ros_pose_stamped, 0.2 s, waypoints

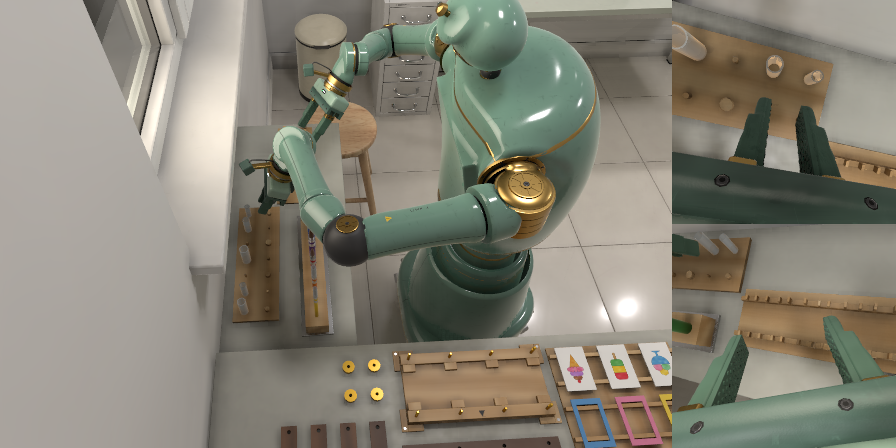R 480 -184 876, 57 34 -75, 34 -93 -16, 66. L 600 12 828, 42 1 -91, 1 -100 0, 23. Base. Camera 483 788 1809, -4 -58 -81, -100 7 0
right_pose: {position: {x: 0.4804, y: -0.1836, z: 0.8759}, orientation: {x: -0.925, y: -0.136, z: -0.327, w: 0.137}}
right_gripper: {position: 0.0665}
left_pose: {position: {x: 0.5998, y: 0.0117, z: 0.8282}, orientation: {x: -0.977, y: -0.004, z: -0.215, w: 0.003}}
left_gripper: {position: 0.0231}
base: {forward: 0.0000, left: 0.0000, turn_left: 0.000}

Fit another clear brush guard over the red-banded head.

right_pose: {position: {x: 0.4806, y: -0.1837, z: 0.8761}, orientation: {x: -0.925, y: -0.137, z: -0.328, w: 0.137}}
left_pose: {position: {x: 0.6163, y: -0.0157, z: 0.8135}, orientation: {x: -0.976, y: -0.003, z: -0.217, w: 0.000}}
base: {forward: 0.0000, left: 0.0001, turn_left: 0.000}
